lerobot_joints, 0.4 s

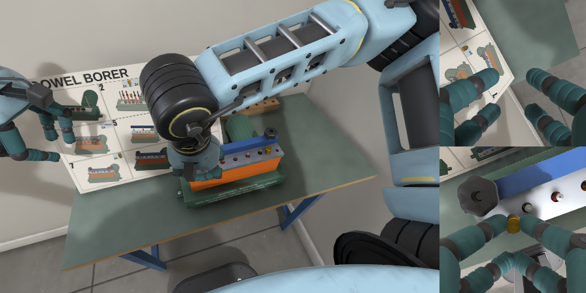R joints 117 26 -96 127 -77 87 29, 333 -42 954, 20 -7 -98, -35 -94 0, 8, tips 19 -11 130, 19 13 131, -19 6 128, -19 -5 128. L joints 110 54 -81 111 -69 108 -146, 403 200 1041, 0 -1 -100, -88 47 -1, 22, tips 19 19 131, 19 -19 131, -19 -19 131, -19 19 131. Torso joints 601. Base. Head -17 52. Camera 125 -21 1294, 59 -18 -79, -29 -96 0
{"right_j1.pos": 117.5, "right_j2.pos": 26.0, "right_j3.pos": -95.6, "right_j4.pos": 126.6, "right_j5.pos": -76.9, "right_j6.pos": 86.6, "right_j7.pos": 29.2, "right_grip.pos": 7, "right_thumb_x.pos": 19.3, "right_thumb_y.pos": -11.1, "right_thumb_z.pos": 130.4, "right_index_x.pos": 18.6, "right_index_y.pos": 12.8, "right_index_z.pos": 130.6, "right_middle_x.pos": -18.6, "right_middle_y.pos": 5.8, "right_middle_z.pos": 127.9, "right_ring_x.pos": -18.6, "right_ring_y.pos": -5.2, "right_ring_z.pos": 127.9, "left_j1.pos": 109.8, "left_j2.pos": 53.7, "left_j3.pos": -80.9, "left_j4.pos": 111.3, "left_j5.pos": -69.2, "left_j6.pos": 108.1, "left_j7.pos": -145.8, "left_grip.pos": 20, "left_thumb_x.pos": 18.9, "left_thumb_y.pos": 18.9, "left_thumb_z.pos": 130.8, "left_index_x.pos": 18.6, "left_index_y.pos": -19.4, "left_index_z.pos": 131.1, "left_middle_x.pos": -18.6, "left_middle_y.pos": -19.3, "left_middle_z.pos": 131.2, "left_ring_x.pos": -18.6, "left_ring_y.pos": 19.2, "left_ring_z.pos": 131.0, "t1.pos": 601.1, "forward.pos": 0.0, "left.pos": 0.0, "turn_left.pos": 0.0, "pan.pos": -16.9, "tilt.pos": 51.9}

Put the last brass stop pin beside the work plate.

{"right_j1.pos": 116.9, "right_j2.pos": 25.6, "right_j3.pos": -96.1, "right_j4.pos": 126.1, "right_j5.pos": -77.0, "right_j6.pos": 86.5, "right_j7.pos": 29.0, "right_grip.pos": 0, "right_thumb_x.pos": 19.4, "right_thumb_y.pos": 1.2, "right_thumb_z.pos": 125.3, "right_index_x.pos": 16.6, "right_index_y.pos": -8.0, "right_index_z.pos": 120.4, "right_middle_x.pos": -18.6, "right_middle_y.pos": -6.0, "right_middle_z.pos": 121.3, "right_ring_x.pos": -18.6, "right_ring_y.pos": 7.0, "right_ring_z.pos": 121.6, "left_j1.pos": 109.9, "left_j2.pos": 53.7, "left_j3.pos": -80.9, "left_j4.pos": 111.3, "left_j5.pos": -69.2, "left_j6.pos": 108.1, "left_j7.pos": -145.8, "left_grip.pos": 20, "left_thumb_x.pos": 18.9, "left_thumb_y.pos": 19.0, "left_thumb_z.pos": 130.8, "left_index_x.pos": 18.6, "left_index_y.pos": -19.2, "left_index_z.pos": 131.1, "left_middle_x.pos": -18.6, "left_middle_y.pos": -19.2, "left_middle_z.pos": 131.3, "left_ring_x.pos": -18.6, "left_ring_y.pos": 19.6, "left_ring_z.pos": 131.1, "t1.pos": 601.1, "forward.pos": 0.0, "left.pos": 0.0, "turn_left.pos": 0.0, "pan.pos": -16.8, "tilt.pos": 52.0}
